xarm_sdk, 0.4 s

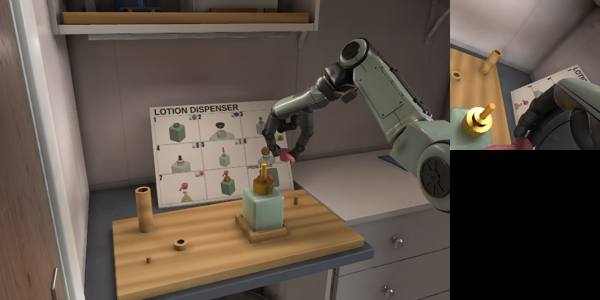R 692 -220 211, 12 0 -99, 85 52 11, 24, tips 20 34 149, 30 76 150, 8 77 150, -13 52 68. Base. Camera 180 410 497, 72 -61 -34, -65 -76 -1
arm.set_servo_cartesian([692.0, -219.9, 211.0, 173.9, 3.4, 121.4])
arm.set_gripper_position(174)
arm.move_thumb(19.6, 33.9, 148.6)
arm.move_index(30.5, 76.2, 149.8)
arm.move_middle(7.9, 76.8, 149.6)
arm.move_ring(-13.4, 51.8, 67.6)
base.move(0.0, 0.0, 0.0)

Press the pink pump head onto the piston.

arm.set_servo_cartesian([689.3, -150.0, 231.1, 174.9, 1.3, 122.4])
arm.set_gripper_position(64)
arm.move_thumb(20.5, 45.7, 145.6)
arm.move_index(29.8, 70.9, 148.6)
arm.move_middle(7.9, 71.8, 147.6)
arm.move_ring(-13.4, 51.9, 67.6)
base.move(-0.2, 0.0, 0.0)
